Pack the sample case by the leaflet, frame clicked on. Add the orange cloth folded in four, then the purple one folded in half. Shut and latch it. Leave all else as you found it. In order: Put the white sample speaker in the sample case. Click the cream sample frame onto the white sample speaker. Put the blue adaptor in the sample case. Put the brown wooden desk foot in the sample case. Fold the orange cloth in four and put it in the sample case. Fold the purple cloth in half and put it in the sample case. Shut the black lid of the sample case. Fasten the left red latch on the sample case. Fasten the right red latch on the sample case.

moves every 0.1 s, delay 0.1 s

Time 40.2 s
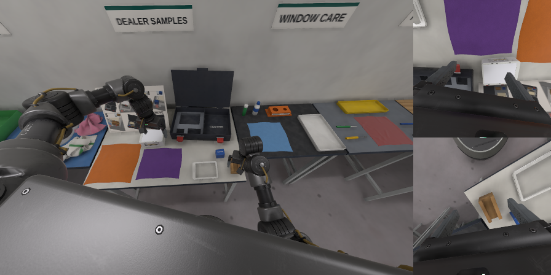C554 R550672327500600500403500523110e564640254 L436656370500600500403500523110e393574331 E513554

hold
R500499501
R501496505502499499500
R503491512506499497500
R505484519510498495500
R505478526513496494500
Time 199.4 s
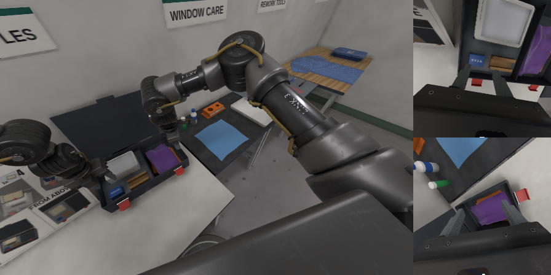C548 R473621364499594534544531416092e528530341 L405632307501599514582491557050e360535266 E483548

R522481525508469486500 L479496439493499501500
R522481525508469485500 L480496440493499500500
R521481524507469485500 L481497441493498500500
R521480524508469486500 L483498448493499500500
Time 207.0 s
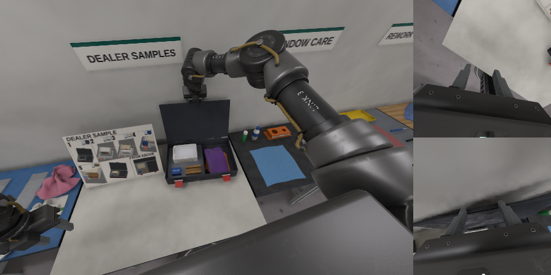C548 R490609421493582557599500512070e542533347 L392630270500600500580500559050e349537235 E483548

R501496481499500500493
R502495469499500500504
R503495460498500500500
R504498452497499500500
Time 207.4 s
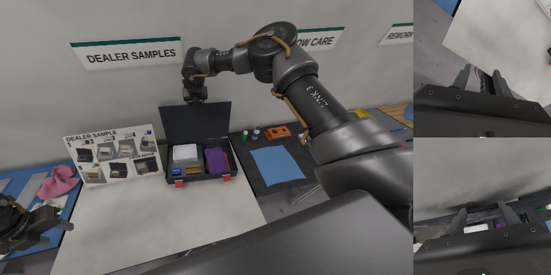C548 R492607409494582557599500512070e548528347 L392630270500600500580500559050e349537235 E483548

R505501448496499500500
R505506446496499500500e510491499
R505511445496500499500e504493498
R506517445496500499500e499498499
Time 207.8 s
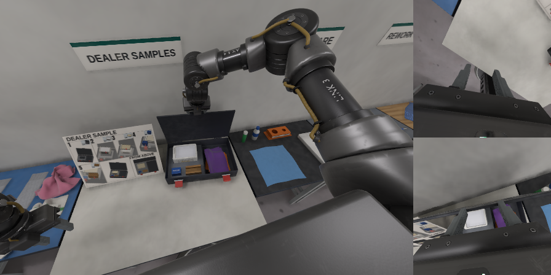C548 R495609387494584553599500512070e552523347 L392629270500600500580500559050e349537235 E483548

R505521447e496504501
R505526450497499500500e490509501
R504531452497499500500e483511500
R504536454e473509497
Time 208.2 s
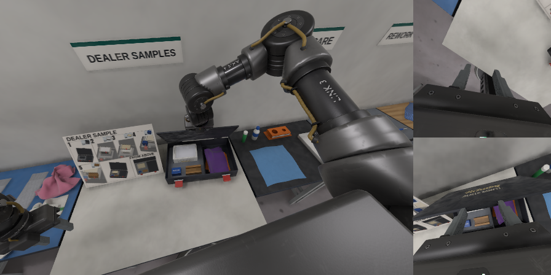C548 R497619366494586550599500512070e549526347 L392630270500600500580500559050e349537235 E483548

R504539458498500499500e468515496
R503543462e469527498
R503546466e470535498
R502548471499500500500
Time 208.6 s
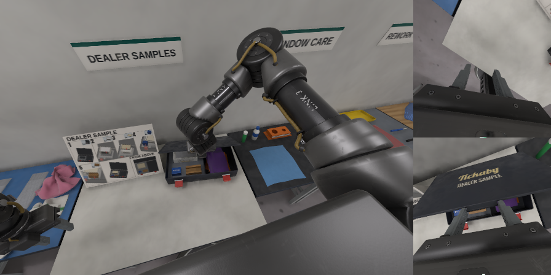C548 R499637349495587549599500512070e536536346 L392630270500600500580500559050e349537235 E483548

R502548476
R501548481499500500500
R500547485
R500542490499500500500
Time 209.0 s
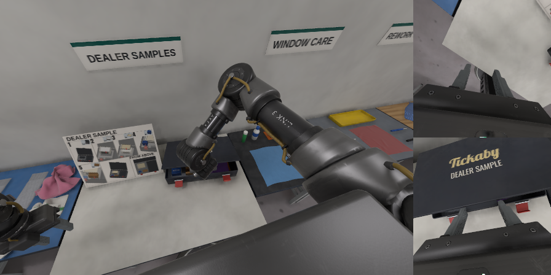C548 R500657340494588548599500512070e529555345 L392629270500600500580500559050e349537235 E483548

R499536493e503537499
R499528496499500500500e505528499
R499522498
R499513499
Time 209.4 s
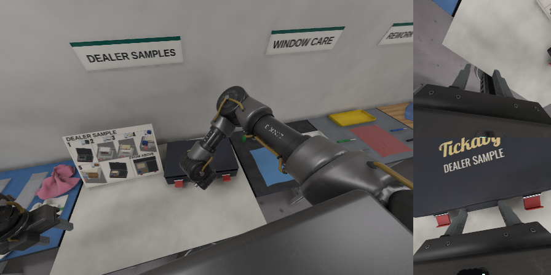C548 R501670338494588547599500512070e530567343 L392629270500600500580500559050e349537235 E483548

R499507500
R499503500
hold
hold
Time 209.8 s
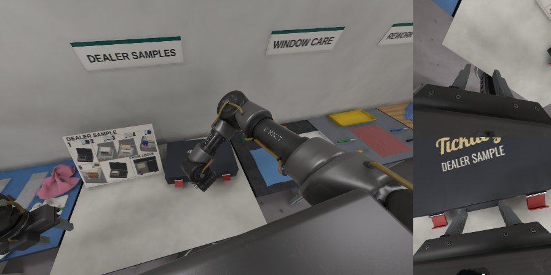C548 R501672338495588547599500512070e530569343 L392630270500600500580500559050e349537235 E483548

R498500500500500500516
hold
hold
hold
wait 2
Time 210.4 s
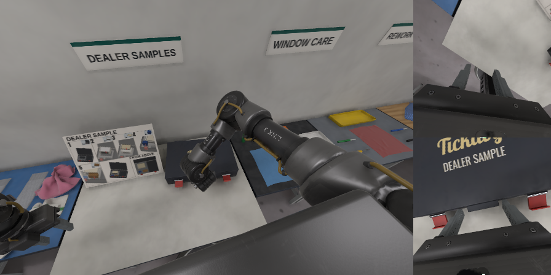C548 R500672338495588547599500512086e530569343 L392630270500600500580500559050e349537235 E483548

R501498499
R501491494501500500500
R499484488503499501500
R490486484505493502500
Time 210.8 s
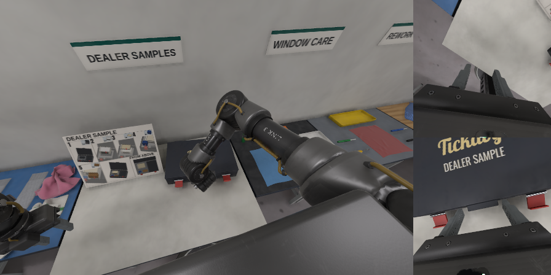C548 R500669336494588548599500512086e527567342 L392630270500600500580500559050e349537235 E483548

R480494482507487503500
R470503481509481504500
R462509479511476505500
R459511478511474505500e487528484
